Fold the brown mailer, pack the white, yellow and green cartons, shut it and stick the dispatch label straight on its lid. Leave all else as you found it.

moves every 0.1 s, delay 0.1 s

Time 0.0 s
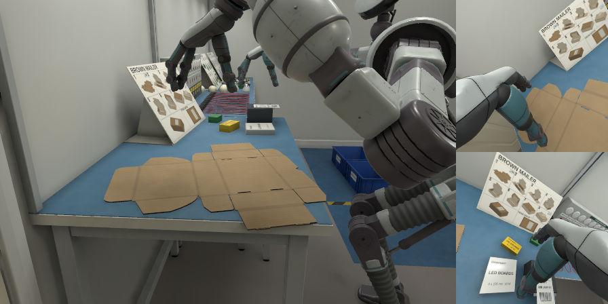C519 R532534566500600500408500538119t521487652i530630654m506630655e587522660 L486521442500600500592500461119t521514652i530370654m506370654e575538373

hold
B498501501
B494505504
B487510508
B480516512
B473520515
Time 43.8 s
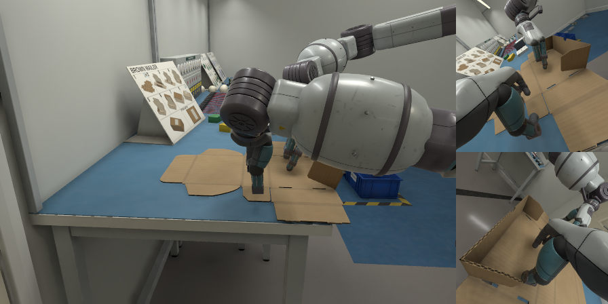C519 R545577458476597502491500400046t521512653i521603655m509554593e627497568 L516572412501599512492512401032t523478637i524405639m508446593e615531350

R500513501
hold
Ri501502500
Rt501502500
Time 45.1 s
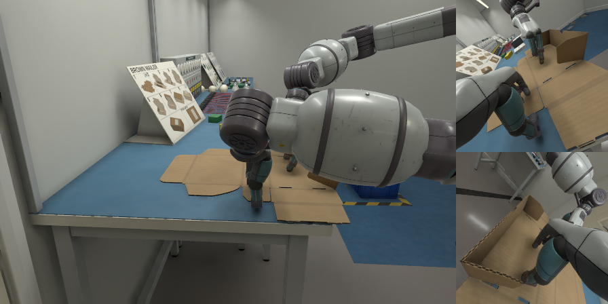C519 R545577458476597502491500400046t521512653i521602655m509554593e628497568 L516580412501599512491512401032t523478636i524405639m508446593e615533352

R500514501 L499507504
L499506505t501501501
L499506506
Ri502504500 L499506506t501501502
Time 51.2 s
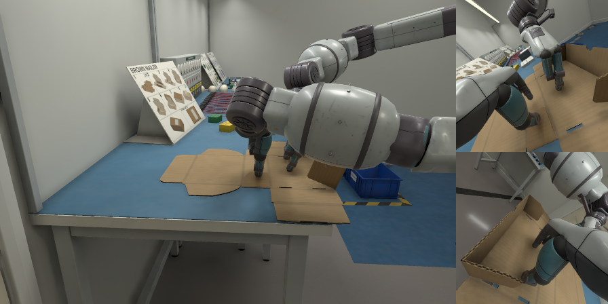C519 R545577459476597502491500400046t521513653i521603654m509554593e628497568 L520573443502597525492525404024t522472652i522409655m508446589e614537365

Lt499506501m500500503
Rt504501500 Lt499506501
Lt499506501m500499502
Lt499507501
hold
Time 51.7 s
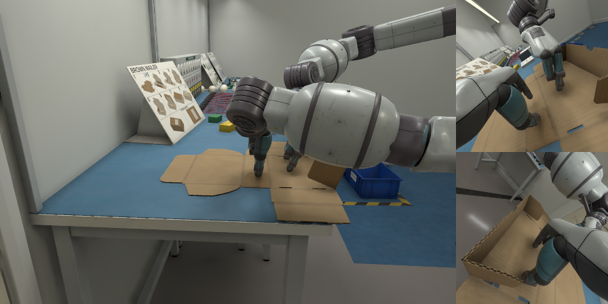C519 R545577459476597502491500400046t521513653i521604654m509554593e628498568 L520572443502597525492525404026t522473653i522408655m508445592e614537365

Ri501504500 Lt498507501m500500501
L498505498t498508501
L497495490
Rt504501501 L496485481t499503501i500502500
L493480473496501498500t500496500i500503500
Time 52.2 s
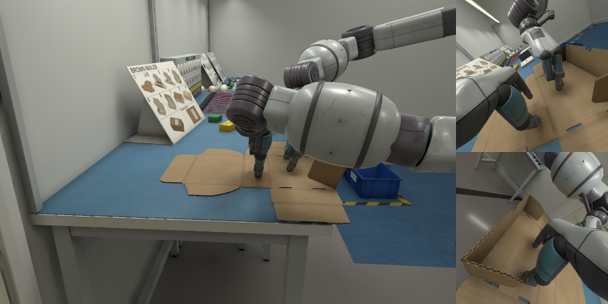C519 R545577458476597502491500400046t521512653i521603654m509554593e627497568 L519569440502597525492525404032t520479654i522409655m508446593e614536362

L492485471490502495500t501488498i501507499m500500498e485473492
L490492475487502493500t502481496i502516497m500501496
Ri502505501 L489499481487501494500t502481496i503517496
L489502486487500494500t500503501i500497501m500500502
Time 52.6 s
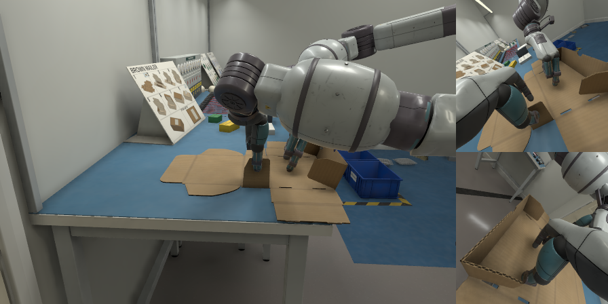C519 R545577458476597502491500400046t521513653i521603654m509554593e627497568 L517565429509599511491511401005t522460651i524424652m509447589e608526362

Rt504502500 L490502488488500495500t499507503i499494503
L493501493492501497500t499507502i499493502m500499503
Ri501505500 Lt501492498i501508498m500499499
L498502499499500500500t500498500i500501500m500500501
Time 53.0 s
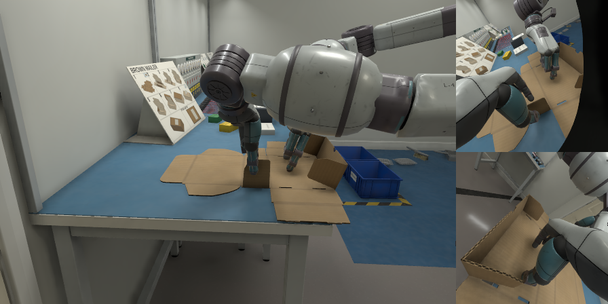C519 R545577459476597502491500400046t522513653i522603655m509554593e628497568 L515565426514599499491501400012t522465653i524419654m509446592e604520365

Lt500497500i500501500m500500501
Ri500504500 Lt500492499i500506499m500500498
Lt501483495i502515495m500501496
Lt499503501i499497501m500500501
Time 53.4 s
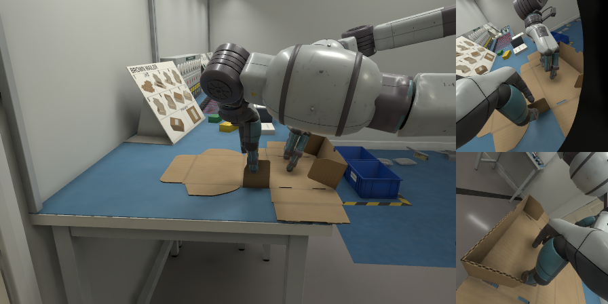C519 R545577458476597502491500400046t521513653i521603655m509554593e628497568 L515565425514599499491500400000t522455651i524428652m509446590e604520365

L497503500i499492503
L497504500t499512503i498490503
Lt500505501i500497501
L498503500i500499500
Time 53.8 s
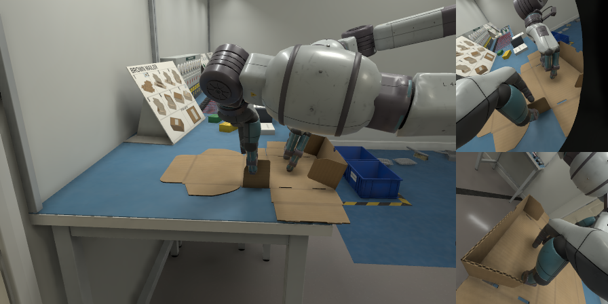C519 R545577458476597502491500400046t521513653i521603655m509554593e628497568 L514566425514599499491500400011t521464653i523420655m509446593e604520365

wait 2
L498502500t500497500i500502500
Lt500494500i500505500
hold
Lt500495500i500505500
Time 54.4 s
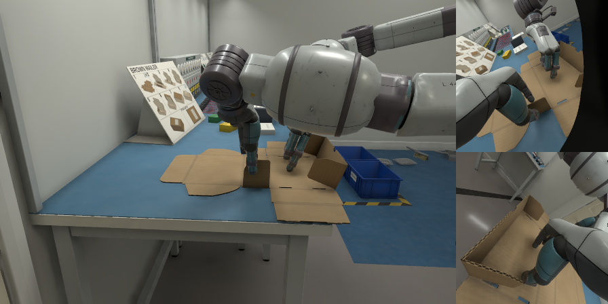C519 R545577458476597502491500400046t521513653i521603655m509554593e628497568 L514566425514599499491500400006t521461653i523423655m509446593e604520365

Lt500495500i501505500
Lt500495500i501505500
Rt504502501 Lt500495500i501505500
Lt500495500i500505500
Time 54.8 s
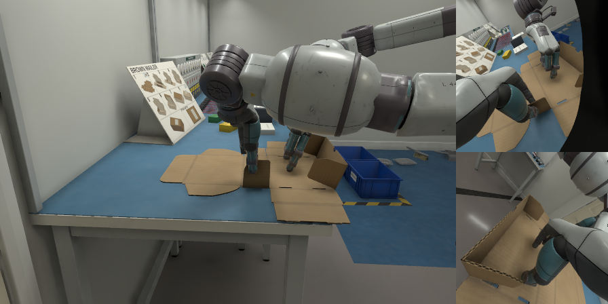C519 R545577458476597502491500400046t521513653i521603655m509554593e628497568 L514566425514599499491500400000t521455653i524429655m509446593e604520365

Lt500495500i500505500
Lt500499500
Lt500496498i501505498m500500499
Ri501505500 Lt501491496i502509496m500501496
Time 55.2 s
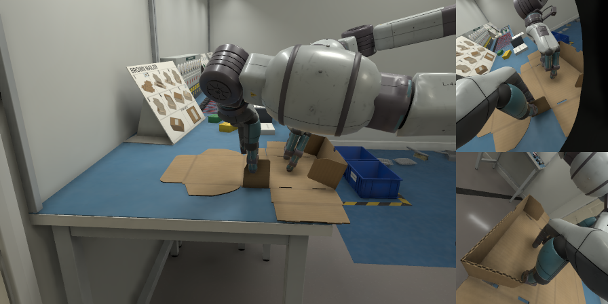C519 R545577458476597502491500400046t521513654i521603655m509554593e627497568 L514565425514599499491500400000t521453654i524432656m509446593e604520365

L500502500500500501500t501487496i502510496
L506498499500499506500t501489496m500500496
L514494498501498511500m500500496
L520493497501497513500m500500496
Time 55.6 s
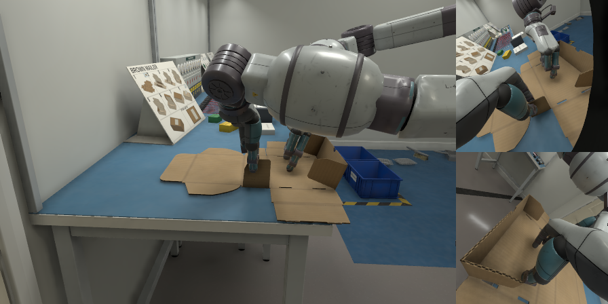C519 R545577458476597502491500400045t522513654i522603655m509554593e627497568 L516565425508600499492499400000t521451653i525433655m509446588e608525358

Rt503501500 L522494497501498513500i502511496m500500496
L523497498501498513500
L523500499502498514500t504490497m500500496
Ri500505501 L523502499502498514500
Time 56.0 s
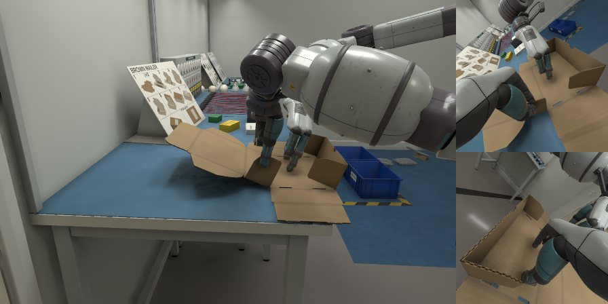C519 R545577458476597502491500400046t522513653i522603654m509554593e627497568 L524562424489599500496499400000t520451652i525433655m509446584e620534344

L523505498501498513500m500499497e532517468
L523508498501498513500
Rt504501500 L522511499501498513500
Rt502502500i500503500 L521514499500498514500i501511496m500499498
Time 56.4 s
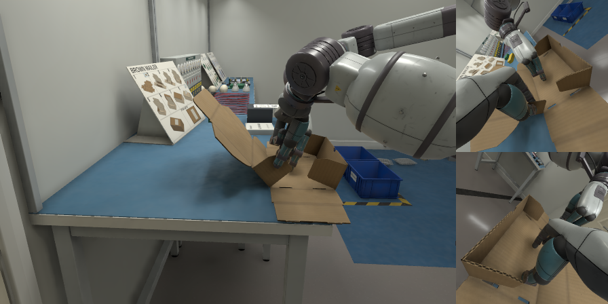C519 R545577458476597502491499400045t521513653i521603655m509554593e628498568 L532563424469595500499500400000t520451652i525433655m509445580e632541332

Rt501505500i501498500m500500498 L520516499500498514500
Rt501507500i501495499m500499496 L518518499500497514500
Rt501507500 L515518499500498512500
Rt501506500i501496500m500500496 L509513499500499507500
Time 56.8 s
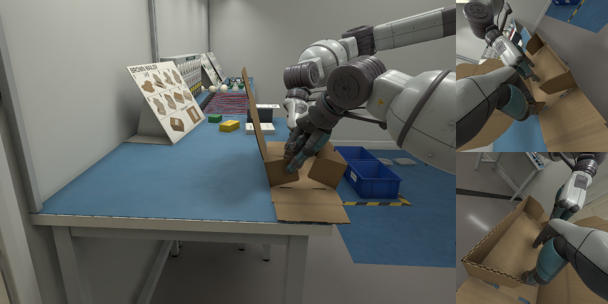C519 R545577458476597502491500400046t520512653i521602654m509554590e628498568 L539568423451587498503500400000t520451652i525433655m509444578e644547325

Rt501505500i501497500m500500496
Rt501504500i501498500
Rt501503500i501499500m500501499 L499503501500500500500
Rm500501501 L499503500
